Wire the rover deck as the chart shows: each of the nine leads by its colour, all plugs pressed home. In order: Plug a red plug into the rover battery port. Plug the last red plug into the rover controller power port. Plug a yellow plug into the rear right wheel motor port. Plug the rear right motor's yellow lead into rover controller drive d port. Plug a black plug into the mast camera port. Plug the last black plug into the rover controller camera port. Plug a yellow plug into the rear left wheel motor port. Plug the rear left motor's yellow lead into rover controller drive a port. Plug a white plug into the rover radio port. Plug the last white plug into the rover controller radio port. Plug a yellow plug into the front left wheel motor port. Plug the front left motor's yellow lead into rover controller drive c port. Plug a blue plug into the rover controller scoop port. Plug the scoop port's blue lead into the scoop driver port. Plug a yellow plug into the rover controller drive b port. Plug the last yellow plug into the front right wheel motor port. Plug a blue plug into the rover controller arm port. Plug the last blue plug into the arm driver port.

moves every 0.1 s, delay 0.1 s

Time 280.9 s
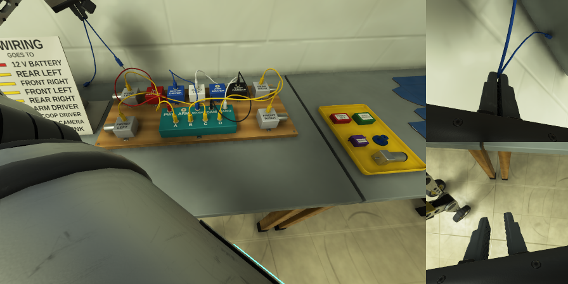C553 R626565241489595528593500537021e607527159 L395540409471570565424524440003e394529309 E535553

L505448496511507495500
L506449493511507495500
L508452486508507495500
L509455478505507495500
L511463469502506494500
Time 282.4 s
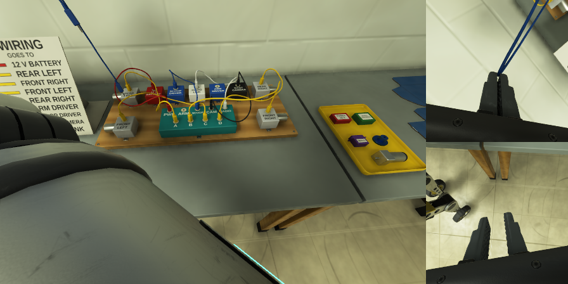C553 R626565241489595528593500537021e607527159 L410497369511569572422551464003e393527307 E535553

Re500501500 L502500492499501499500e496498493
Re500503500 L503500493498501499500e496497494
L503500493e497498493
L503500493499501499500e498497495
L502500493499501499500e498498496
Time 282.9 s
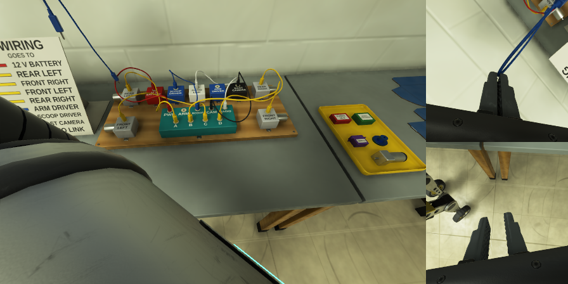C553 R626565241489595528593500537021e607528160 L411497365513570570422551464003e391525303 E535553

L502500493498501499500e498498495
L502500493e497496493
L502500493498501499500e497496493
L503500492
L508501480496502497500e494495486
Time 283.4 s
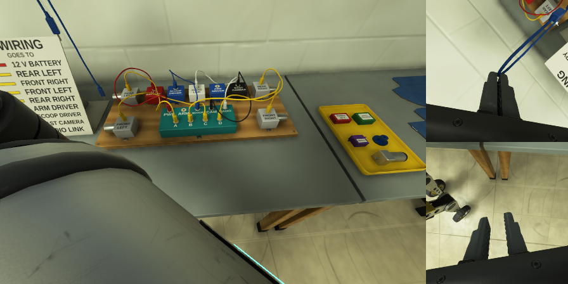C553 R626565241489595528593500537021e607528160 L413496361516572568422551464003e389523300 E535553

L516502463492505495500e490490475
L521502452490507494500e488488466
L524503450489507494500e489486462
L528504452488508493500e491485459
L530506453488509492500e494485458
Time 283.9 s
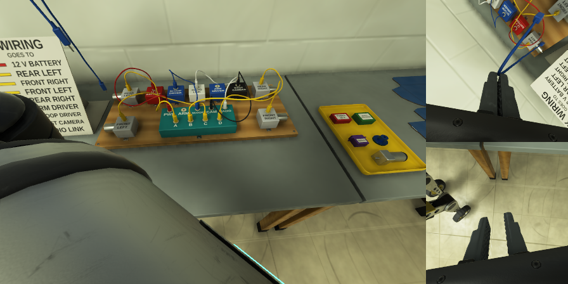C553 R626565241489595528593500537021e607528160 L421498342526579556423552463003e384518286 E535553

L532506454488509492500e497486459
L533507456488509492500e500486464
L534511458487509494500e501491476
L534517461486508498500
L533526468485507502500
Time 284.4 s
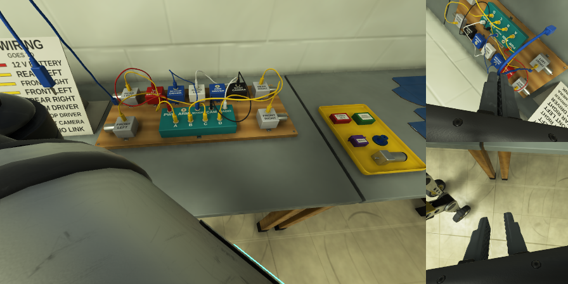C553 R626565241489595528593500537021e607528160 L438502318543584532424553463003e383511267 E535553

L532533476485507504500e501496505
L528536484484508504500e501496510
L524537490483508503500
L522536494483509502500e501504529
L522534496483509501500e503505534
